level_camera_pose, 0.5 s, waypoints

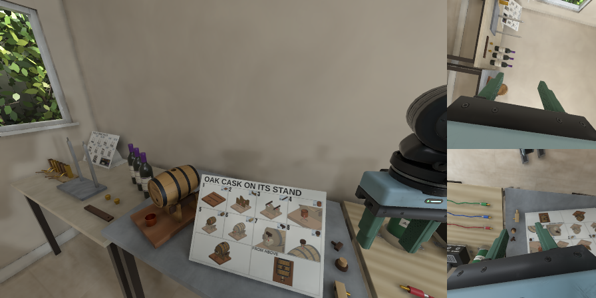R 271 235 198, 3 100 7, -99 3 13, 56. L -796 272 3, 5 0 100, 2 -100 -1, 72. Base. Camera 564, 0 34 94, 100 0 0
R568559299503600507401503513056 L301568251505500600502400499072 B500500500

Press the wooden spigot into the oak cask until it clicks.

R574588306507599516403503526056
